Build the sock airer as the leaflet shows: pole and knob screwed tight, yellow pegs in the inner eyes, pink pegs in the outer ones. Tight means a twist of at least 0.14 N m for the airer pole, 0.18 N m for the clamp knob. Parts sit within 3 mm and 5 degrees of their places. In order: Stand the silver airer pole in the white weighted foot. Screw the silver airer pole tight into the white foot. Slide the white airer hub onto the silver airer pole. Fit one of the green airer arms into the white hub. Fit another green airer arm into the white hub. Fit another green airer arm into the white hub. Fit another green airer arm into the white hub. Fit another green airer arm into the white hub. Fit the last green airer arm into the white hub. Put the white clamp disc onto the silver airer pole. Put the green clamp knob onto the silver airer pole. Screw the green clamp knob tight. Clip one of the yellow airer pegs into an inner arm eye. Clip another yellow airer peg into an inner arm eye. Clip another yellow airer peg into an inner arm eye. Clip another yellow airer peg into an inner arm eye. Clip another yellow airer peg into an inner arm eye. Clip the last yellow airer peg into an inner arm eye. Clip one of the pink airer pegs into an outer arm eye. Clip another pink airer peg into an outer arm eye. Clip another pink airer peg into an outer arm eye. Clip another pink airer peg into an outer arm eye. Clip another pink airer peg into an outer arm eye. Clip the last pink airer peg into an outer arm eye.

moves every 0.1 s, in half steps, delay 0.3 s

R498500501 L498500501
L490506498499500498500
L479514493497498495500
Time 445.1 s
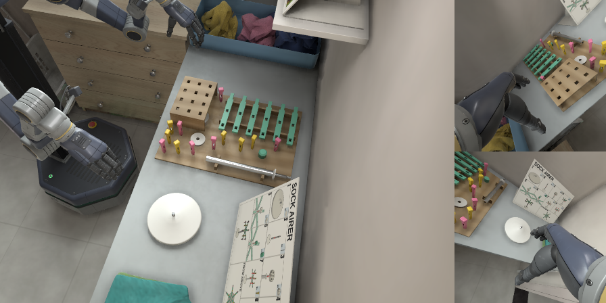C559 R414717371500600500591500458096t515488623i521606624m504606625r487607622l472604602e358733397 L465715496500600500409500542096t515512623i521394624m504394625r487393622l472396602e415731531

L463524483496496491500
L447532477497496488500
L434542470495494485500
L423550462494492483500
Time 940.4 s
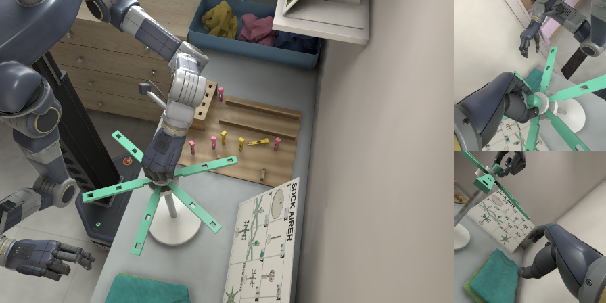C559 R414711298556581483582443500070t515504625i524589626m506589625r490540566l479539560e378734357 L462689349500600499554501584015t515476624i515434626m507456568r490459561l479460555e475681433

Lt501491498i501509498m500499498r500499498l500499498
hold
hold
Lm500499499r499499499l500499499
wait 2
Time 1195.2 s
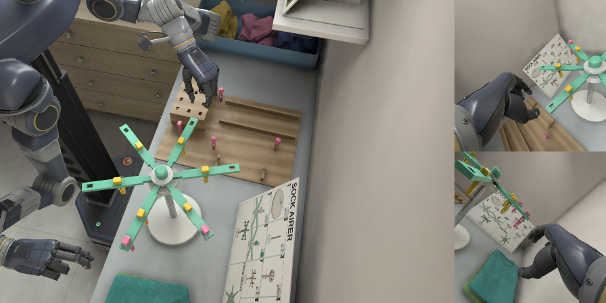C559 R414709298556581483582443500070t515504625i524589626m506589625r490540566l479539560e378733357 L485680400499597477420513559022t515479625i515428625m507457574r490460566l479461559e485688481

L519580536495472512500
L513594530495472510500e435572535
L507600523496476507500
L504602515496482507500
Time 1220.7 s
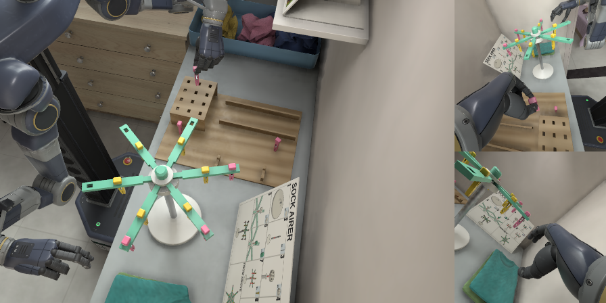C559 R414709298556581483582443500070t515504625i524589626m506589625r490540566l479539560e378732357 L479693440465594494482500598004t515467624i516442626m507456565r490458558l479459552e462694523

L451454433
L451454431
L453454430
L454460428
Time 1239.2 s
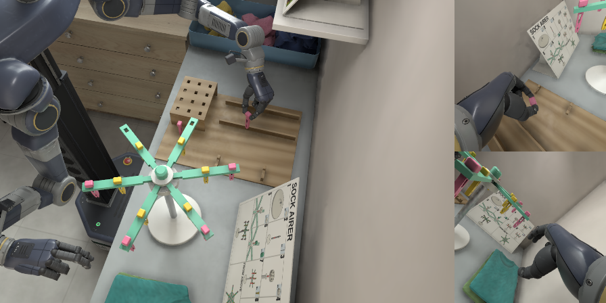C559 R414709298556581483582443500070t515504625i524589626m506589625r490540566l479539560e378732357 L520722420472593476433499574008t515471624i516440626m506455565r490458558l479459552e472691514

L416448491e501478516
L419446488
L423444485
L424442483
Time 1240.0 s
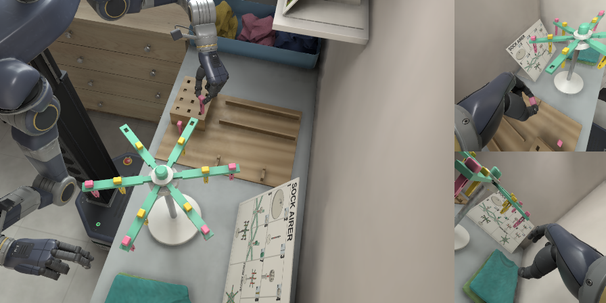C559 R414709298556581483582443500070t515504625i524589626m506589625r490540566l479539560e378732357 L483699418470593478435497576008t515471624i516440626m506455565r490458558l479459552e470683521

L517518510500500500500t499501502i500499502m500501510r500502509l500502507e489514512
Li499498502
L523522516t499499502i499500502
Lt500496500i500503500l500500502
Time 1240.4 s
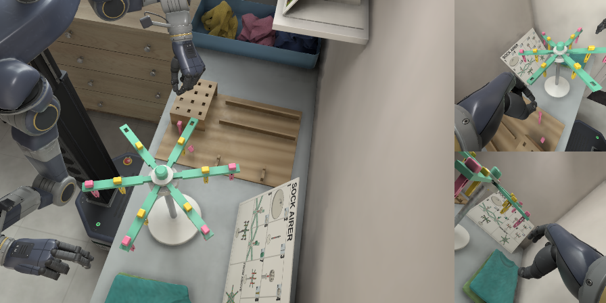C559 R414709298556581483582443500070t515504625i524589626m506589625r490540566l479539560e378732357 L467686412470593478436497576000t516463622i517448623m506455565r490458558l479459552e478671514

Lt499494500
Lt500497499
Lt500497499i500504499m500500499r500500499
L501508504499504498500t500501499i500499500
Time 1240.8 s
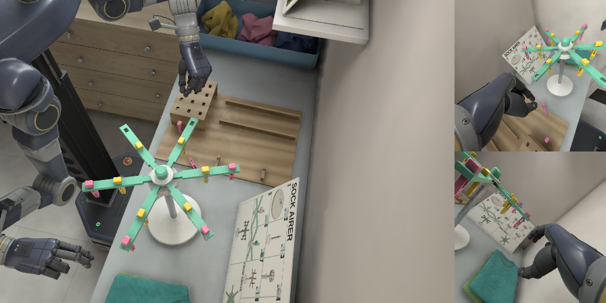C559 R414709298556581483582443500070t515504625i524589626m506589625r490540566l479539560e378733357 L473691415470593478436497576000t515462625i516447626m506456574r490460566l479461559e475676518

L499514504499510498500t500509500i499489501m499500500
R498502501 L499522504499516496500t500515500i498481501m500500501
L500528506498522494500t500514500i498483500r500500501
L500534508498528494500i499488498
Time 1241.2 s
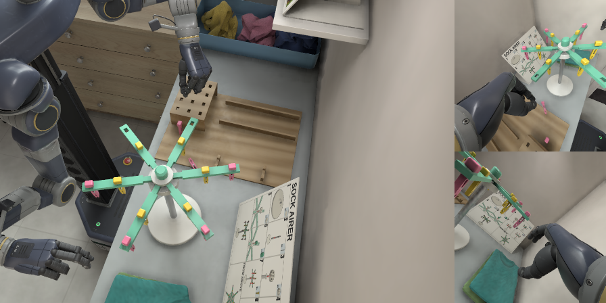C559 R414709298556581483582443500070t515504625i524589626m506589625r490540566l479539560e378733357 L473692415470593478436498577000t515461624i517449626m506456574r490460566l479461559e474677518

L503538510498532494500i500495499
L503542510498532492500t500501500
L502542508498532492500
L500542508498532494500e489520499
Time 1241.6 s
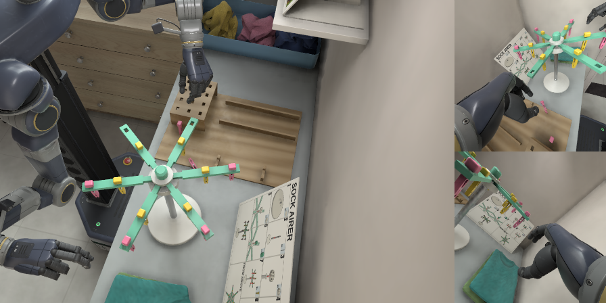C559 R414709298556581483582443500070t515504625i524589626m506589625r490540566l479539560e378733357 L473697416470594482450500586017t515476624i515432626m506456575r490460566l479461559e471683519

L500542508500534494500
L502542508500534492500
L504540507498532492500
L504542501498532492500
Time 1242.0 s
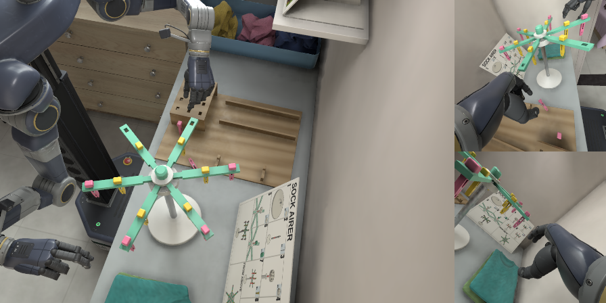C559 R414709298556581483582443500070t515504625i524589626m506589625r490540566l479539560e378733357 L474706418471595488473504596019t515477624i515430626m506456575r490460566l479461559e468689520

L503546497498534492500
L505548494498534492500
L504546493498532492500e510506478
L504546491500532492500
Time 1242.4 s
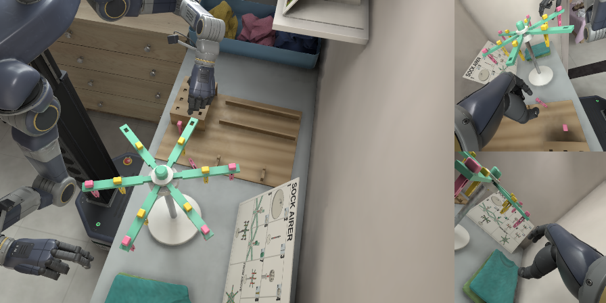C559 R414709298556581483582443500070t515504625i524589626m506589625r490540566l479539560e378733357 L475714419474596494498505600019t515477624i515430626m506456575r490460566l479461559e467694517

L503548489500532492500
L504548486498532494500
L504548486498532494500
L502548487498534492500
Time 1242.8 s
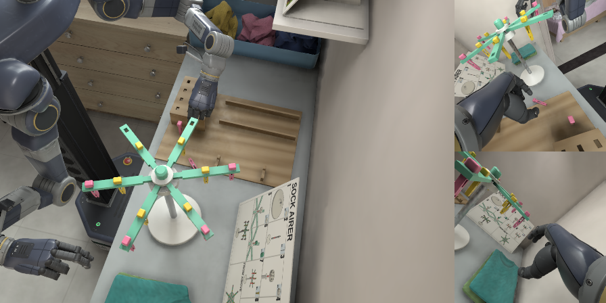C559 R414709298556581483582443500070t515504625i524589626m506589625r490540566l479539560e378732357 L477724418478598499523506597019t515477624i515430626m506456575r490460566l479461559e470696512

L502548487498534492500
L501550483498532492500e518500463
L502550477498532492500
L503552466498532492500
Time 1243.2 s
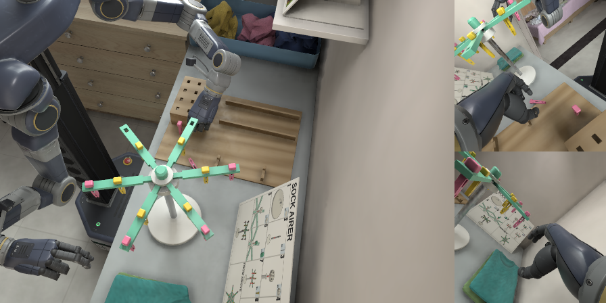C559 R414709298556581483582443500070t515504625i524589626m506589625r490540566l479539560e378732357 L478735415483599503547505588019t515477624i515430626m506456575r490460566l479461559e473698505

L504554455498532492500
L502560443498532492500
L500564435498530492500
L500564442498524494500e507498417
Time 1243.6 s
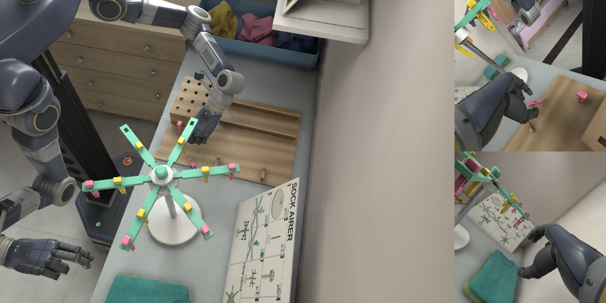C559 R414709298556581483582443500070t515504625i524589626m506589625r490540566l479539560e378733357 L479745409489599505568504573019t515477624i515430626m506456575r490460566l479461559e477698495

L501560452498516494500
L503548466499510496500
L502536479499506498500
L501518489
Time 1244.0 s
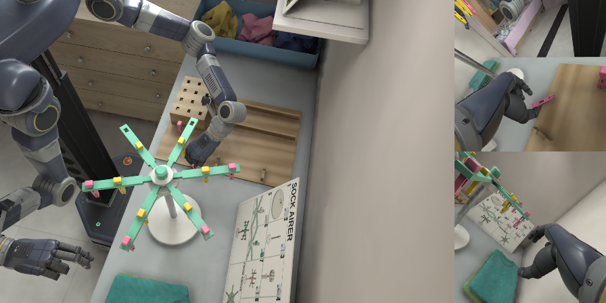C559 R414709298556581483582443500070t515504625i524589626m506589625r490540566l479539560e378732357 L480759396495600506583501556019t515477624i515430626m506456575r490460566l479461559e480699476

hold
L501502502
hold
hold
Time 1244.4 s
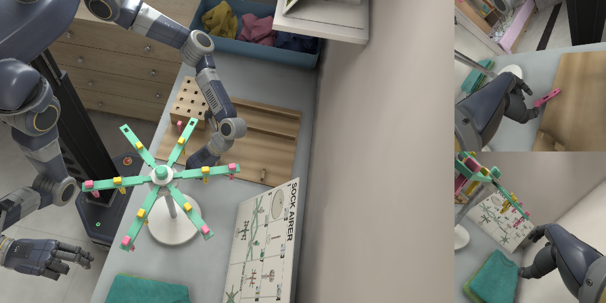C559 R414709298556581483582443500070t515504625i524589626m506589625r490540566l479539560e378732357 L480766391497600506586500552019t515477624i515430626m506456575r490460566l479461559e479700467

L498506501
L501512502499502498500
L501514502
L501514502
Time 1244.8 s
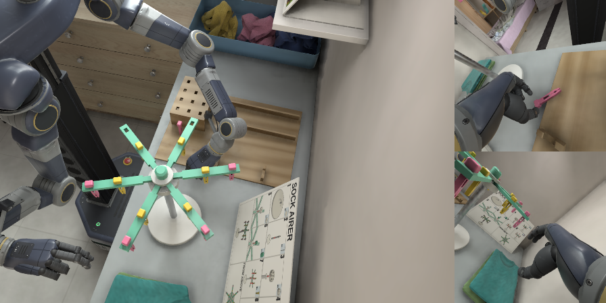C559 R414709298556581483582443500070t515504625i524589626m506589625r490540566l479539560e378732357 L480766391497600506585500552019t515477624i515430626m506456575r490460566l479461559e479700467

L500514500
L500514500
L500514500
L498512501
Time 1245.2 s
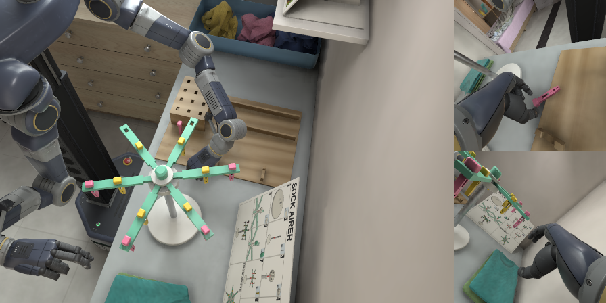C559 R414709298556581483582443500070t515504625i524589626m506589625r490540566l479539560e378732357 L481769391498600505586499551019t515477624i515430626m506456575r490460566l479461559e478700466

L498512501
L501512502
L501510502
L498508501
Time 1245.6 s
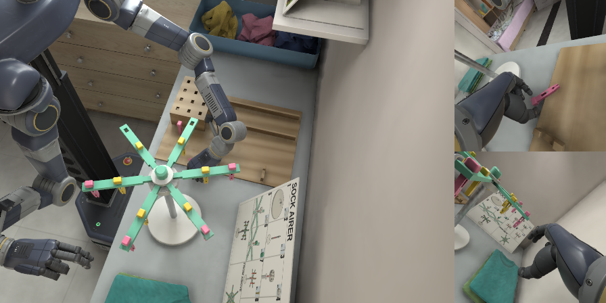C559 R414709298556581483582443500070t515504625i524589626m506589625r490540566l479539560e378732357 L481771391498600505586499551019t515477624i515430626m506456575r490460566l479461559e477701465

L498508501
hold
L499506502t501501500
L499506502
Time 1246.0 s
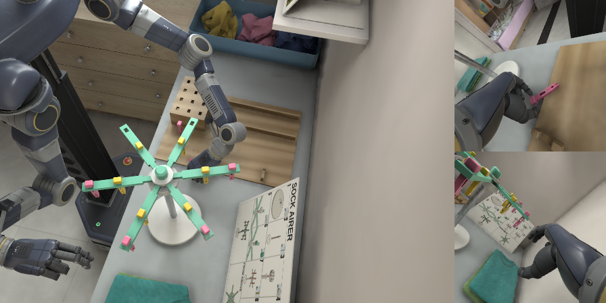C559 R414709298556581483582443500070t515504625i524589626m506589625r490540566l479539560e378732357 L481773391498600505586499551018t514476624i515430626m506456575r490460566l479461559e477702465

L499506502
L499506502t502502501
L499502502
hold
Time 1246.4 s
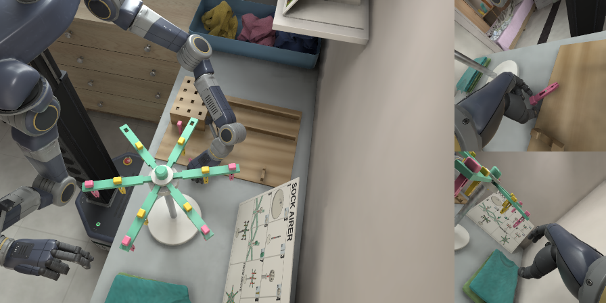C559 R414709298556581483582443500070t515504625i524589626m506589625r490540566l479539560e378732357 L481773390498600505586499551018t514476624i515430626m506456575r490460566l479461559e477702464

Lt502503501
hold
Lt503503500
hold
Lt503499500i500503499
Lt501496500i500507499
Li500506500
Lt500496500
Lt500496500i500504500
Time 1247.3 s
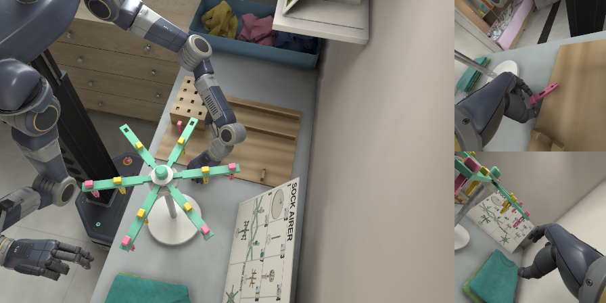C559 R414709298556581483582443500070t515504625i524589626m506589625r490540566l479539560e378732357 L481774391498600505586499551016t515475624i515431625m506456575r490460566l479461559e477702464

Lt500496500i500506500
Lt500496500
Lt500497499i500504499m500500499r500500499
Lt500492498i501507497m500500497r500500497l500500498
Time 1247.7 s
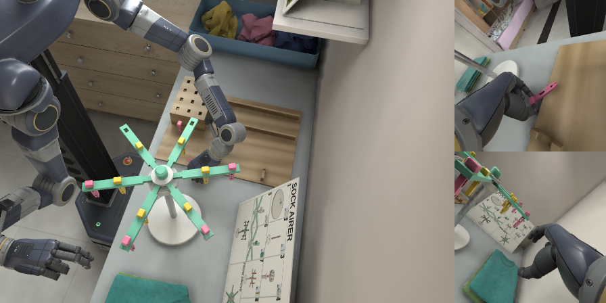C559 R414709298556581483582443500070t515504625i524589626m506589625r490540566l479539560e378732357 L481773391498600505586499551009t515470624i515437626m506456575r490460566l479461559e477702465

Lt501491497i502508497l501500497
Lt501489497i502509497m500500497r500500497
Lm500500497r500500497l501500497
Lt501491498m500500497r500500497
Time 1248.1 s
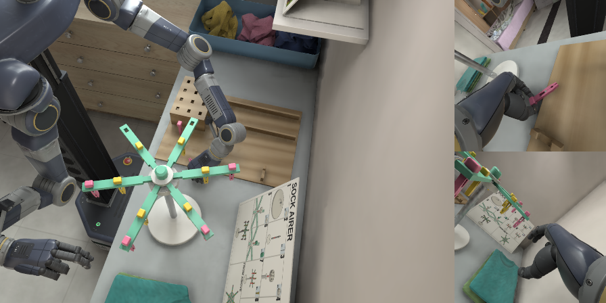C559 R414709298556581483582443500070t515504625i524589626m506589625r490540566l479539560e378732357 L481773391498600505586499551007t515470624i515439625m507456573r490460565l479461558e477702465

Lm500500497r500500497l500500498
Lm500500497r500500497l500500498
hold
L498504501m500500497r500499497l500499498
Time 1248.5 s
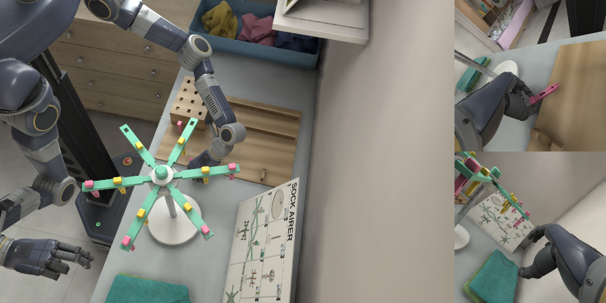C559 R414709298556581483582443500070t515504625i524589626m506589625r490540566l479539560e378732357 L481773391498600505586499551007t515469624i516439625m507456569r491460561l480461555e477702465

hold
Lm500500497
L499500502m500499498r499499499l500499499
L498498501
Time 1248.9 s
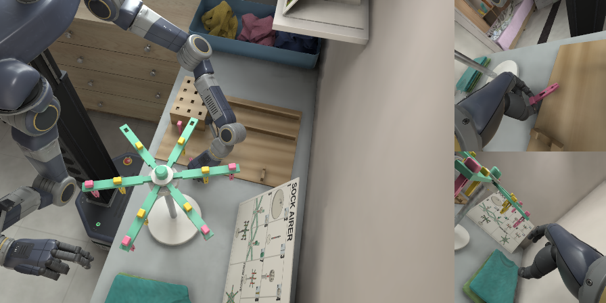C559 R414709298556581483582443500070t515504625i524589626m506589625r490540566l479539560e378732357 L481774391498600505586499551007t515469624i516439625m507456566r491460558l479460553e477702464

L500494500
L501488502t502490498m500500499r500498499l500499499
L499484504
L499484502
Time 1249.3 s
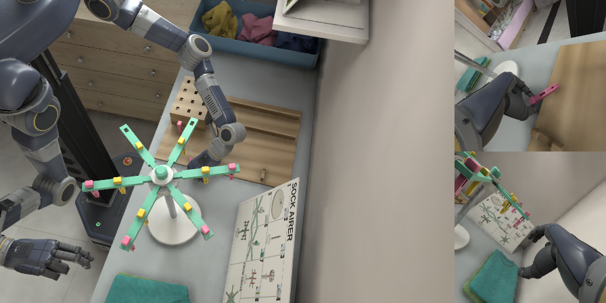C559 R414709298556581483582443500070t515504625i524589626m506589625r490540566l479539560e378732357 L481773391498600505586499551007t515469624i516439625m507455563r490459557l479459551e477702465

L499484502
L498486501
L500490500
hold
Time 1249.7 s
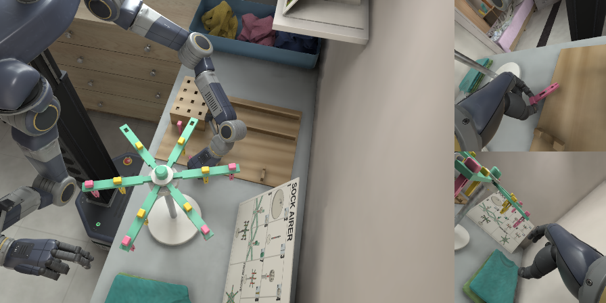C559 R414709298556581483582443500070t515504625i524589626m506589625r490540566l479539560e378732357 L481769391498600505586499551007t516469625i516439625m507455563r490457556l478458551e477701466

hold
hold
L498492509498496501500
L501480516498490501500
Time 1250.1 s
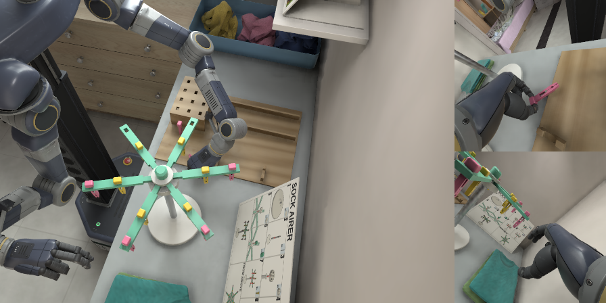C559 R414709298556581483582443500070t515504625i524589626m506589625r490540566l479539560e378732357 L481767391498600505586499551007t516469625i516439625m507455563r490457556l478458551e478700467

L504470528499486498500
L506464534499482498500
L507462540499476498500e500496571
L507464546499474496500
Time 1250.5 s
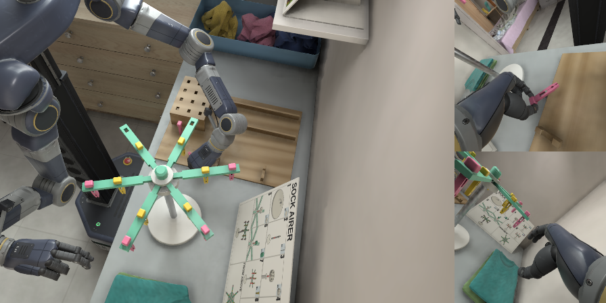C559 R414709298556581483582443500070t515504625i524589626m506589625r490540566l479539560e378732357 L481764393498600504583500555007t516469625i516439625m507455563r490457556l478458551e478701470

L508470548499472496500
L508476548498472499500
L508480548498472499500
L507482546499472496500
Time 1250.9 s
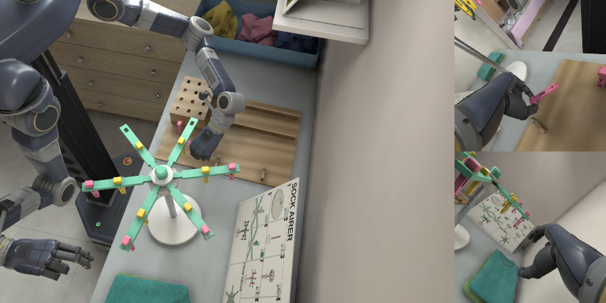C559 R414709298556581483582443500070t515504625i524589626m506589625r490540566l479539560e378733357 L483755402500600503572498570007t516469625i516439625m507455563r490457556l478458551e478700485

L505486546499472496500e471500558
L503488547499474498500
R498502501 L501490546499474498500
L498492544499472496500
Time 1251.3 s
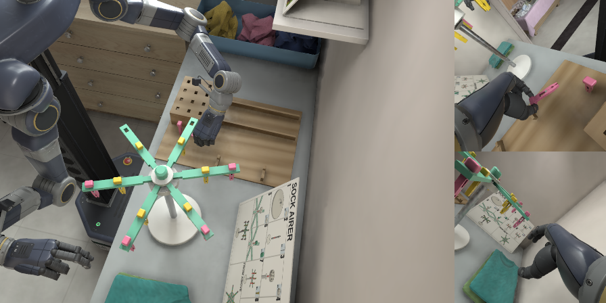C559 R414709298556581483582443500070t515504625i524589626m506589625r490540566l479539560e378733357 L485750412501600502555498584007t516469625i516439625m507455563r490457556l478458551e472703500

L498494544499472496500
L496496545499472498500
L494498545499472498500
L494498545499474496500e446508543
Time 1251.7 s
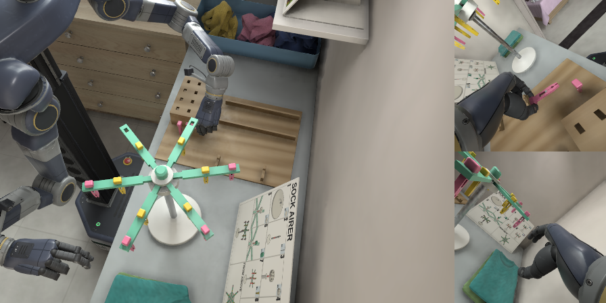C559 R414709298556581483582443500070t515504625i524589626m506589625r490540566l479539560e378732357 L486748422503600501536498593007t516469625i516439625m507455563r490457556l478458551e464704512

L494498545499474496500
L495502547499472496500
L494506550499472496500
L492508552499474498500t502490497i500508498
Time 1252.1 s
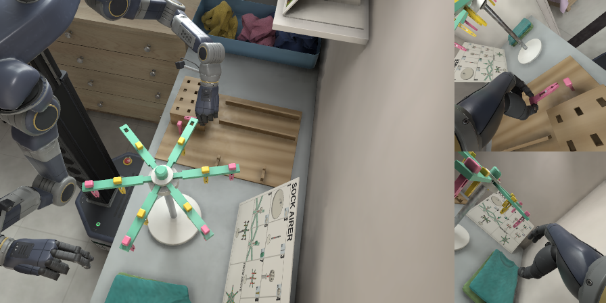C559 R414709298556581483582443500070t515504625i524589626m506589625r490540566l479539560e378732357 L485747432506600501516498599007t516469625i516439625m507455563r490457556l478458551e452706521

L492516552499476498500
L493522548499480498500e431500522
L495522539499486498500
L498518530500490500500
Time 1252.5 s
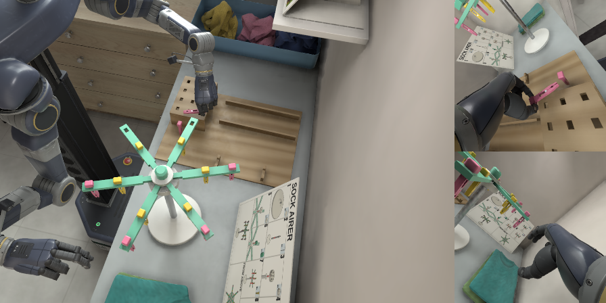C559 R414709298556581483582443500070t515504625i524589626m506589625r490540566l479539560e378732357 L484747443508600501495499600007t516469625i515438626m507455562r490457556l478458551e437708528

L498512515
hold
hold
hold
